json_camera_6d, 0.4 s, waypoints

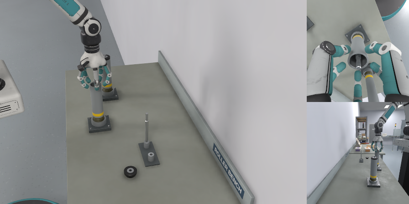R -247 -82 1320, -2 83 55, -30 -53 79, 60, tips 0 -38 146, 36 -12 146, 23 31 147, -22 31 147, -36 -12 147. Base. Camera 883, 2 -84 -54
{"arm": {"position": [-0.247, -0.082, 1.320], "rotation": [-0.952, 0.150, -0.266, -0.304, -0.533, 0.790], "gripper": 0.060, "thumb": [0.000, -0.038, 0.146], "index": [0.036, -0.012, 0.146], "middle": [0.023, 0.031, 0.147], "ring": [-0.022, 0.031, 0.147], "little": [-0.036, -0.012, 0.147]}, "base": [0.000, 0.000, 0.000]}

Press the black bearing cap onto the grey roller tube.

{"arm": {"position": [-0.228, -0.110, 1.262], "rotation": [-0.952, 0.149, -0.267, -0.305, -0.532, 0.790], "gripper": 0.060, "thumb": [0.000, -0.038, 0.146], "index": [0.037, -0.012, 0.146], "middle": [0.023, 0.032, 0.146], "ring": [-0.023, 0.031, 0.146], "little": [-0.036, -0.012, 0.147]}, "base": [0.000, 0.000, 0.000]}
